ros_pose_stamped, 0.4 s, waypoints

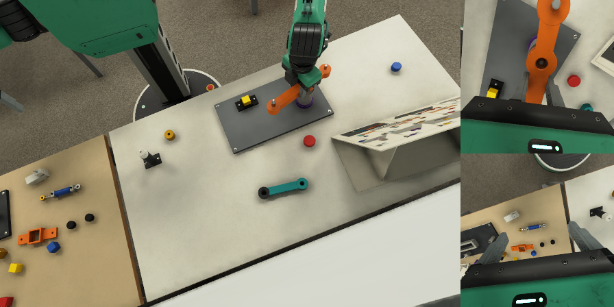R 399 -290 320, 0 0 -100, 0 100 0, 110. L 459 514 125, 0 0 -100, 93 37 0, 29. Camera 899 310 891, -36 -5 -93, 23 96 -14
right_pose: {position: {x: 0.3991, y: -0.2904, z: 0.3204}, orientation: {x: 0.000, y: -1.000, z: 0.001, w: 0.001}}
right_gripper: {position: 0.1100}
left_pose: {position: {x: 0.4589, y: 0.5144, z: 0.1247}, orientation: {x: 0.563, y: 0.826, z: 0.001, w: 0.000}}
left_gripper: {position: 0.0294}

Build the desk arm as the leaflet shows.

right_pose: {position: {x: 0.3991, y: -0.2905, z: 0.3204}, orientation: {x: 0.000, y: -1.000, z: 0.000, w: 0.001}}
left_pose: {position: {x: 0.4588, y: 0.5148, z: 0.1175}, orientation: {x: 0.563, y: 0.826, z: 0.001, w: 0.001}}
left_gripper: {position: 0.0194}
